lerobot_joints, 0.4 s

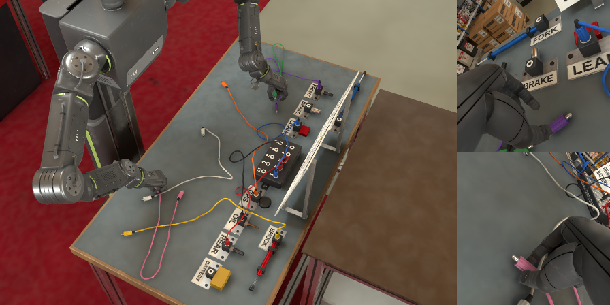R joints 58 65 -134 124 150 27 -104, 220 -181 13, 0 1 -100, 50 86 1, 1, tips 12 30 105, 13 51 106, 6 37 58, -8 34 52, -18 33 47. L joints 64 66 -114 112 12 -60 113, 423 338 52, 0 0 -100, -89 -46 0, 13, tips 13 -22 105, 13 -57 105, 5 -37 62, -9 -34 55, -17 -33 50. Torso joints 791. Base. Camera 900 -897 1381, -31 55 -78, 89 46 -3
{"right_j1.pos": 57.8, "right_j2.pos": 64.6, "right_j3.pos": -134.3, "right_j4.pos": 124.3, "right_j5.pos": 150.3, "right_j6.pos": 26.7, "right_j7.pos": -104.0, "right_grip.pos": 2, "right_thumb_x.pos": 12.4, "right_thumb_y.pos": 29.9, "right_thumb_z.pos": 104.9, "right_index_x.pos": 13.1, "right_index_y.pos": 51.0, "right_index_z.pos": 106.5, "right_middle_x.pos": 5.6, "right_middle_y.pos": 37.0, "right_middle_z.pos": 57.8, "right_ring_x.pos": -8.2, "right_ring_y.pos": 33.6, "right_ring_z.pos": 52.0, "right_little_x.pos": -17.7, "right_little_y.pos": 33.0, "right_little_z.pos": 47.1, "left_j1.pos": 64.4, "left_j2.pos": 66.2, "left_j3.pos": -114.2, "left_j4.pos": 111.9, "left_j5.pos": 12.3, "left_j6.pos": -59.5, "left_j7.pos": 113.1, "left_grip.pos": 16, "left_thumb_x.pos": 13.1, "left_thumb_y.pos": -21.5, "left_thumb_z.pos": 104.6, "left_index_x.pos": 12.9, "left_index_y.pos": -56.6, "left_index_z.pos": 105.3, "left_middle_x.pos": 4.8, "left_middle_y.pos": -36.7, "left_middle_z.pos": 62.4, "left_ring_x.pos": -8.7, "left_ring_y.pos": -34.0, "left_ring_z.pos": 55.5, "left_little_x.pos": -17.4, "left_little_y.pos": -32.7, "left_little_z.pos": 49.6, "t1.pos": 790.8, "forward.pos": 0.0, "left.pos": 0.0, "turn_left.pos": 0.0}

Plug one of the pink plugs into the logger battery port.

{"right_j1.pos": 60.7, "right_j2.pos": 65.0, "right_j3.pos": -134.3, "right_j4.pos": 120.2, "right_j5.pos": 154.7, "right_j6.pos": 14.1, "right_j7.pos": -100.7, "right_grip.pos": 0, "right_thumb_x.pos": 13.4, "right_thumb_y.pos": 37.3, "right_thumb_z.pos": 103.0, "right_index_x.pos": 14.8, "right_index_y.pos": 40.5, "right_index_z.pos": 103.5, "right_middle_x.pos": 5.6, "right_middle_y.pos": 36.9, "right_middle_z.pos": 56.1, "right_ring_x.pos": -8.2, "right_ring_y.pos": 34.6, "right_ring_z.pos": 50.2, "right_little_x.pos": -17.4, "right_little_y.pos": 34.0, "right_little_z.pos": 45.4, "left_j1.pos": 64.4, "left_j2.pos": 66.2, "left_j3.pos": -114.2, "left_j4.pos": 111.9, "left_j5.pos": 12.4, "left_j6.pos": -59.6, "left_j7.pos": 113.1, "left_grip.pos": 16, "left_thumb_x.pos": 12.9, "left_thumb_y.pos": -21.3, "left_thumb_z.pos": 104.2, "left_index_x.pos": 12.2, "left_index_y.pos": -57.0, "left_index_z.pos": 105.3, "left_middle_x.pos": 4.7, "left_middle_y.pos": -36.8, "left_middle_z.pos": 61.8, "left_ring_x.pos": -8.8, "left_ring_y.pos": -34.5, "left_ring_z.pos": 55.1, "left_little_x.pos": -17.7, "left_little_y.pos": -33.1, "left_little_z.pos": 49.3, "t1.pos": 790.6, "forward.pos": -0.1, "left.pos": -0.2, "turn_left.pos": 0.0}
